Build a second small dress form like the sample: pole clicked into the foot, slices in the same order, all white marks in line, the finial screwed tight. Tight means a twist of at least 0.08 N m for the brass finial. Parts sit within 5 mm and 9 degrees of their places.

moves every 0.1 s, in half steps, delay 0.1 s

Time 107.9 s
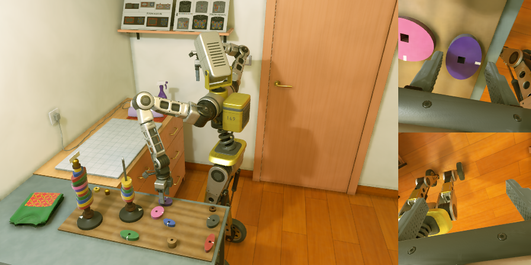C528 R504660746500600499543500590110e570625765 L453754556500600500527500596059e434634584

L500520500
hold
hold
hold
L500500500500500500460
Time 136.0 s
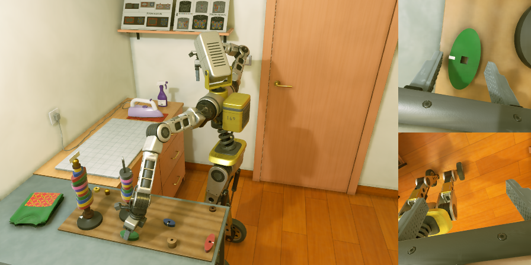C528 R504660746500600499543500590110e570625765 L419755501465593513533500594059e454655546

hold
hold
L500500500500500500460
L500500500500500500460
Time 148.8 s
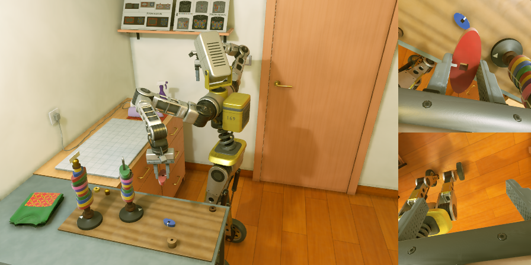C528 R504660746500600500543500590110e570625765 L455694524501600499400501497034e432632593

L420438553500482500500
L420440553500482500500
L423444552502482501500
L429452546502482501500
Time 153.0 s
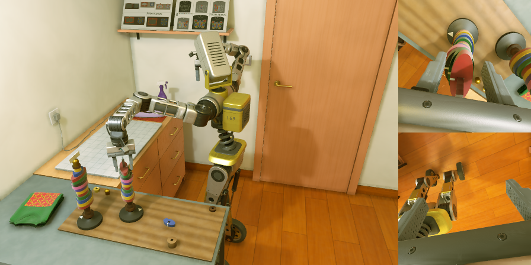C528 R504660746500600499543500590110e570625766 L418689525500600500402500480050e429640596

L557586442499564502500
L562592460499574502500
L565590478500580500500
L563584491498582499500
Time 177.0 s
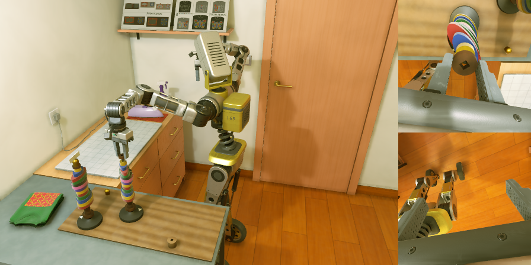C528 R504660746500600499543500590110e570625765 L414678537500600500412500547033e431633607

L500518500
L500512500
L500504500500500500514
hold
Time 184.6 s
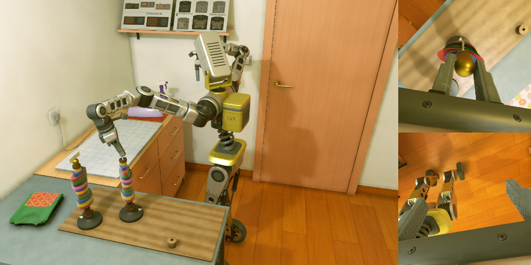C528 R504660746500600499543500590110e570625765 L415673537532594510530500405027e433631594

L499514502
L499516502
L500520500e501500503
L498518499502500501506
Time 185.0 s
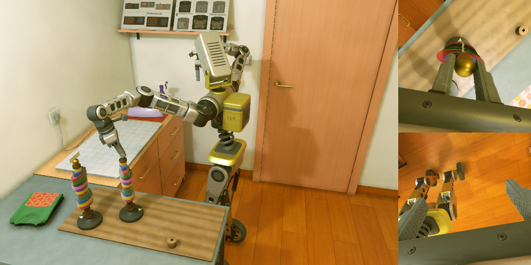C528 R504660746500600499543500590110e570625766 L415675537532594510530499405027e432631594

L498514496
hold
hold
hold
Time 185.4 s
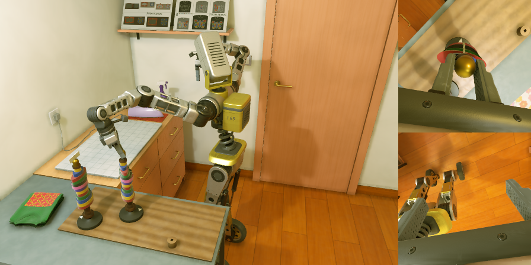C528 R504660746500600499543501590110e570625765 L415676538532594510530500405027e433631594

hold
hold
L498510492499546502500
L500510486499592502500
L500508486498608499500e504482560
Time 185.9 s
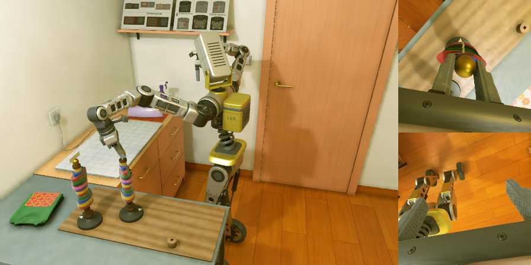C528 R504660746500600499543500590110e570625765 L415676537533594506518500402027e433631596

L498506484498610499500e512472558
L495504485500610500500e519466555
L493504486500610500500e527458549
L491502489498610499500e537448539
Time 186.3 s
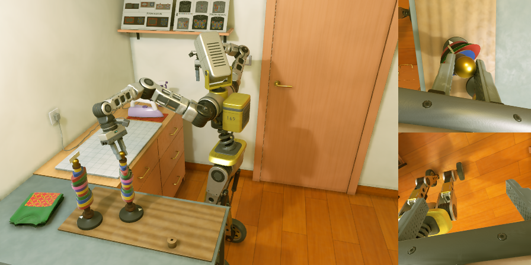C528 R504660746500600499543500590110e570625765 L415677534527594480441500419027e435625608

L490500493498610499500e546440525
L488500497498610499500e555434507
L488498500500608500500e566428486
L489498502500608500500e576428464
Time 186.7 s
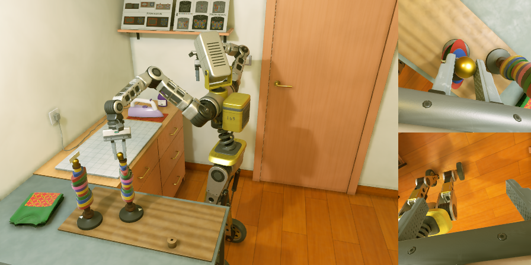C528 R504660746501600499543500590110e570625765 L413677533503594466401500490027e445612613

L489498505500608500500e583432442
L490498508500608500500e587442423
L492498509500610500500e575462422
L494500513500610500500e549482436
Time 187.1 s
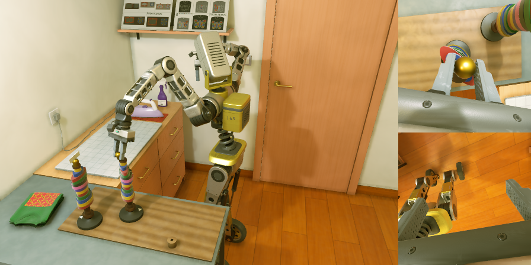C528 R504660746501600499543500590110e570625765 L410677534478594474424500565027e462598602

L496500514500608500500e525496447
L498498513498608499500e508506455
L503498514498610499500e491514463
L505500515500610500500e475520469
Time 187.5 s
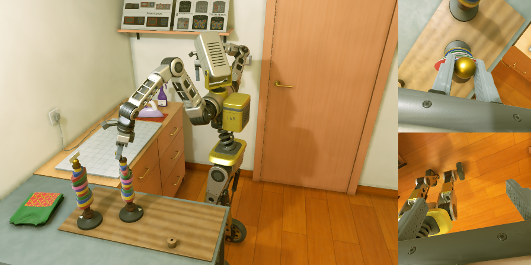C528 R504660746500600499543500590110e570625765 L410677537466594498496500600027e469596589

L507500514500610500500e459528475
L509500511500610500500e449534483
L512500510500608500500e447538486
L513500509500608500500e466532475
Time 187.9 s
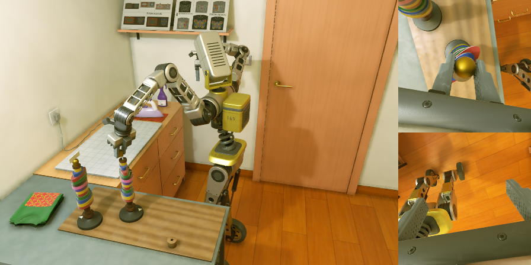C528 R504660746500600499543500590110e570625765 L411676539476594524571500570027e461602584

L514500507500610500500
L518498502500610500500
L516498498500600500500
L508498498500562500500
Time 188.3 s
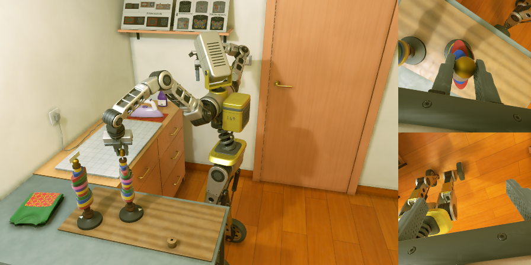C528 R504660746500600499543500590110e570625765 L414676541501594533600500495027e457608578

L503500499500522500500
hold
hold
L499500502500500500514
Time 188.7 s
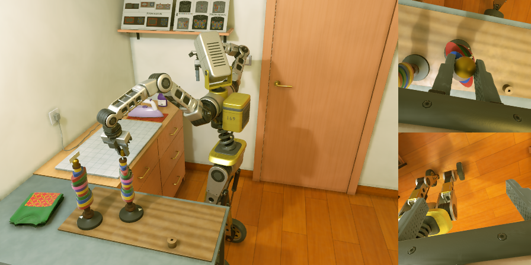C528 R504660746500600499543500590110e570625765 L416676540511594532595500468027e456609576

L499500502500500500506
L500500500500492500496
L496500499500454500497
L493500500500412500500
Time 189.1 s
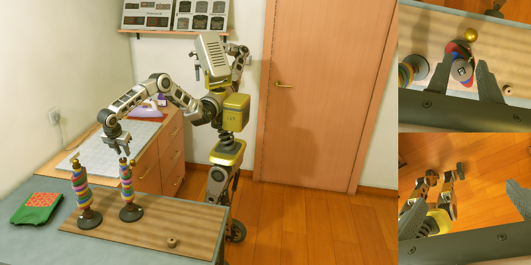C528 R504660746500600499543500590110e570625765 L416676541510594532595500470037e456609576

L491500499500392500500
L491500496500390500500
L491500496500390500500
L492500494500390500500
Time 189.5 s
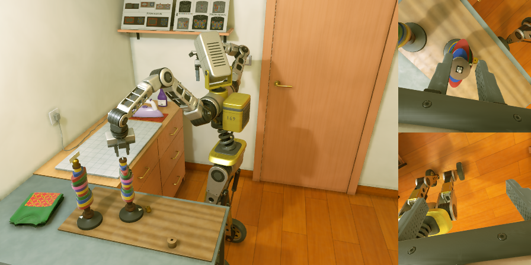C528 R504660746500600499543500590110e570625765 L414676540486594531591500542033e457605583

L494498491500390500500
L495498489500392500500
L497500491500392500500
L499502490498390499500
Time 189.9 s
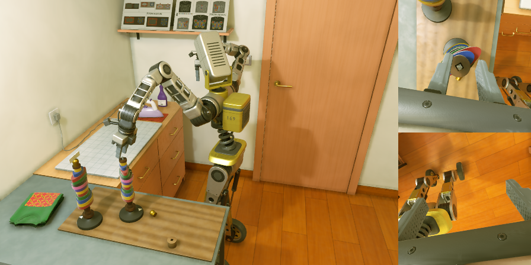C528 R504660746500600499543500590110e570625765 L412676539468594510530500595033e455603597

L502500489500390500500
L504500491500390500500
L504500491500390500500
L504500493500390500500
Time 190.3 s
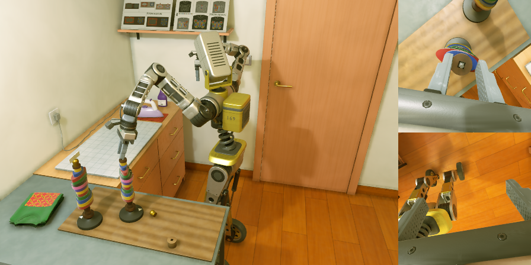C528 R504660746500600499543500590110e570625765 L413676536471594483450500586033e446612615

L506500494500390500500
L508500496500390500500
L509502497500390500500
L510502499499390502500e471554483
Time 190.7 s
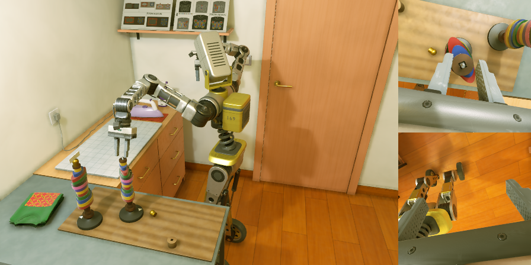C528 R504660746500600499543500590110e570625765 L414676535493594467402500521033e436628623

L509500501499390502500e473548468
L508500503502390501500e476540453
L508502503502390501500e481530442
L507502504500388500500e487522436
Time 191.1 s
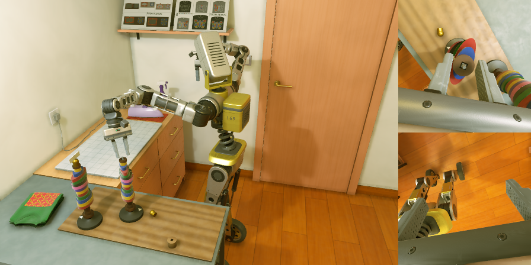C528 R504660746500600499543500590110e570625765 L416676535520594472418500442033e429639617

L504500508500388500500e497502436
L503500509499390502500e510466437
L502500508499390502500e524442439
L500498507500398500496e529442442
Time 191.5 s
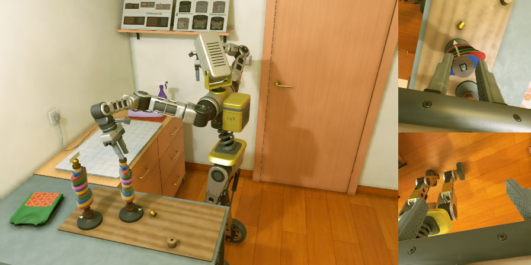C528 R504660746500600499543500590110e570625765 L417676537534594496488500401033e429639603

L499500504500436500500
L499502502500476500496
Le504494498
L500500500499500502496
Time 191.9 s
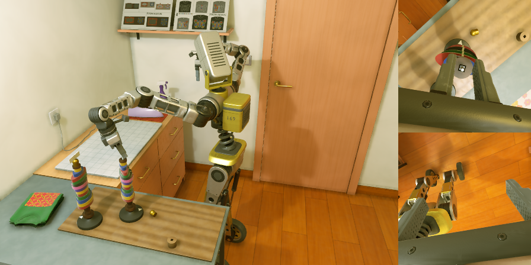C528 R504660746500600499543500590110e570625765 L417676538532594512537500407025e432632595

L500498500
L500498500500502500496
hold
L500502500500500500496
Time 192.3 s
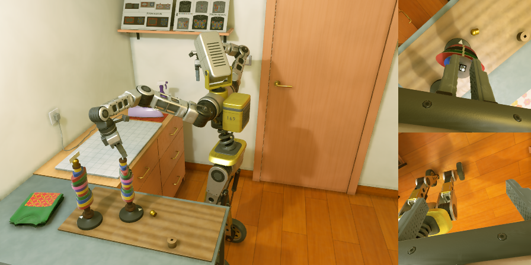C528 R504660746500600499543500590110e570625765 L417676538532594512536500407017e433631595

hold
L500500500500500500497
hold
L500500500500500500497
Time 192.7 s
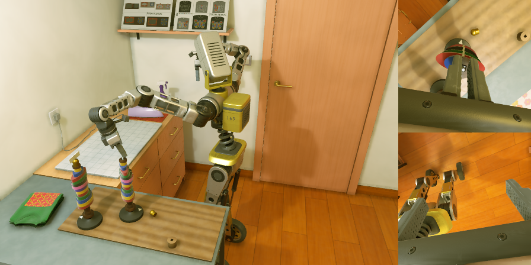C528 R504660746500600499543500590110e570625765 L417676538532594512536500407010e433631595

hold
L501500498500508500497
L501500496500546500500
L500500493500586500500
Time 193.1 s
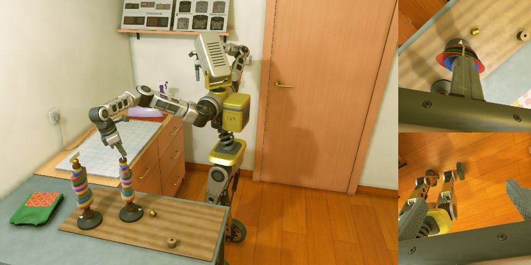C528 R504660746500600499543500590110e570625765 L417676538532594511534500406000e433631595

L498500492500604500500e506480557
L498500492500608500500
L498500492498610499500
L496500492498610499500e529458555
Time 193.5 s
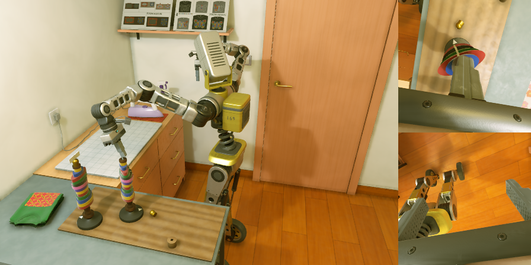C528 R504660746500600499543500590110e570625765 L417677536531594488464500407000e434627606

L492500494501610498500e540446541
L492500494501610498500e547442526
L491500496500608500500e556436513
L491500499500608500500e567428494
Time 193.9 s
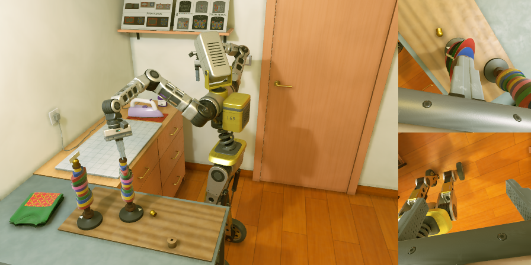C528 R504660746501600499543500590110e570625765 L415677535512594469407500464000e442616615

L491500499498610499500e576426469
L490500501498610499500
L491500503500608500500
L493502507500608500500
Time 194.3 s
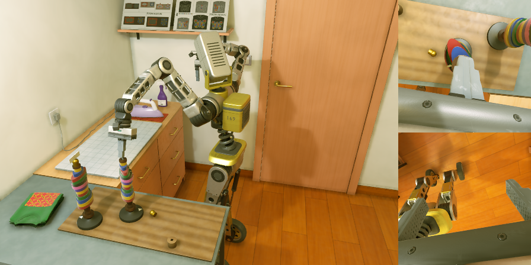C528 R504660746500600499543500590110e570625765 L413676535485594469410500544000e458601609

L494502508500610500500e562474424
L497502508500610500500e530494440
L497502508500610500500e510506449
L497502508500610500500e493514452
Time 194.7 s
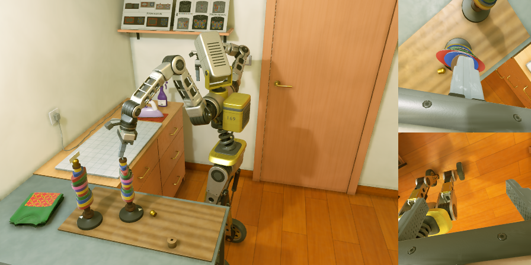C528 R504660746500600499543500590110e570625765 L412676536468594490471500596000e471595593

L500502507500608500500e476520460
L502504508500608500500e460528469
L504504508498610499500e448536478
L507504507498610499500e441542485
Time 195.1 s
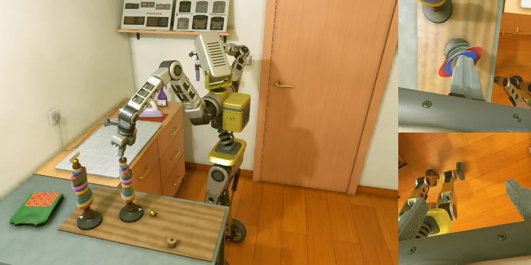C528 R504660746500600499543500590110e570625765 L412676538470594517550500587000e466599585

L508504506500610500500e438546488
L508504506501610498500e458540477
L508504503499610497500e479530470
L510504499500602500500e495520468
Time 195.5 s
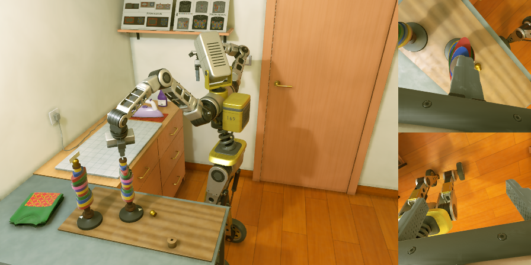C528 R504660746500600499543500590110e570625765 L414676540493594533598500521000e455607581

L506502499500562500500e502508479
L501500498500522500500
hold
hold
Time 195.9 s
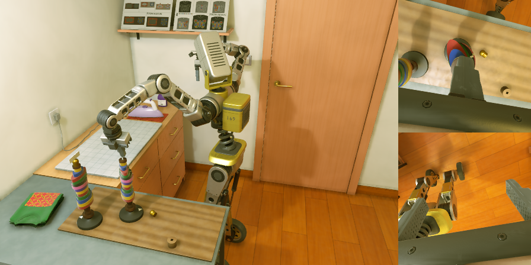C528 R504660746500600499543500590110e570625765 L415677539509594533596500473000e455610576

hold
L502474497497488501540
L506448494497474501540
L513434494493452500540
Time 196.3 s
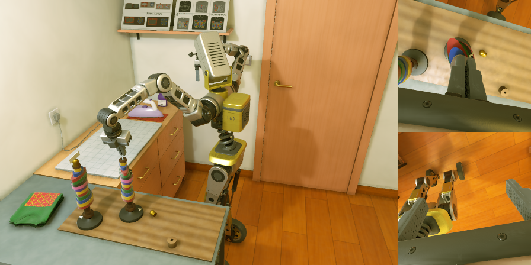C528 R504660746501600499543500590110e570625765 L415673539507594532598500479018e455609577

L520438492490430501513
L523450494488420500500e515468553
L524464497489418498500e495482562
L521480497491418496500e487492563
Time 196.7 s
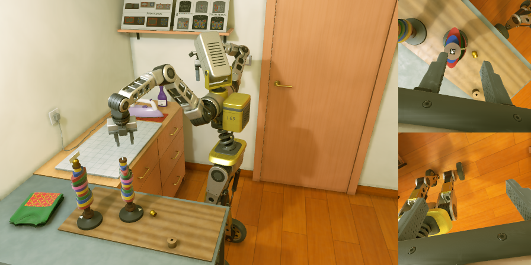C528 R504660746500600499543500590110e570625765 L420661538492597525595500530046e460602585

L523490498492418494500
L526500498493418493500
L524508499496420492500
L523516501496420492500
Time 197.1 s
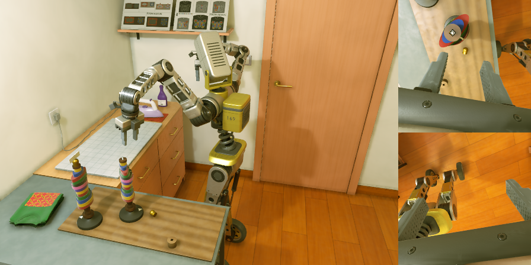C528 R504660746500600499543500590110e570625765 L425660537485598511559500581046e457602598

L523524501495418489500
L523532501498418489500
L523538501499418490500
L524544499502418489500
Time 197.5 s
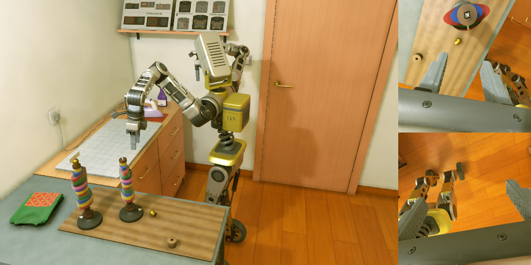C528 R504660746500600499543500590110e570625765 L430665537488599500501500600046e450607608

L523552498502418489500
L523560498504418491500
L520566499506420492500e467542495
L520572499507420493500e471538486
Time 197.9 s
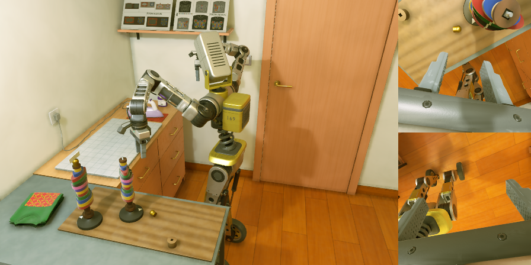C528 R504660746500600499543500590110e570625765 L435677537497600498443500582046e441617611

L521578497509418494500
L518584495511418495500
L516590494511418495500
L514598493511418498500
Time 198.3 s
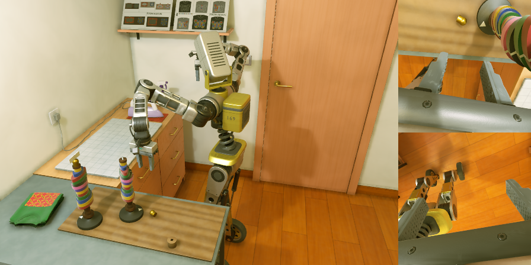C528 R504660746500600499543500590110e570625765 L439695536501600504406500533046e434627606

L514604493510418499500
L511612491509418501500
L508616491511420502500
L504616493508424503500
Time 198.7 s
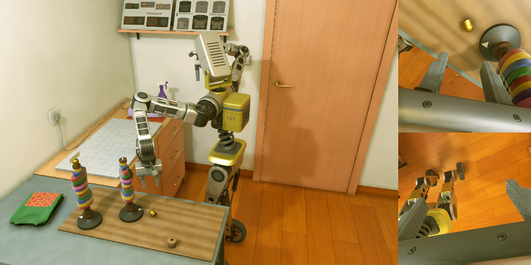C528 R504660746500600499543500590110e570625765 L442719534496599512404500472046e429639596

L499610494505430503500
L497588498502444504500
L496564502501460503500
L496534502500478500500
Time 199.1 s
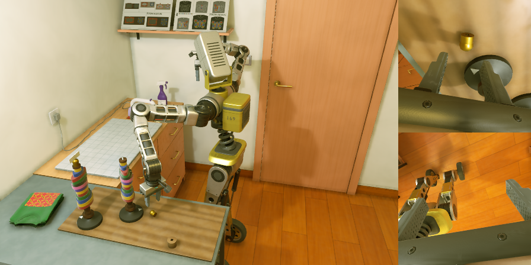C528 R504660746500600499543500590110e570625765 L442741534488598512428500431046e429649586

hold
hold
hold
hold
L499516502500498500500
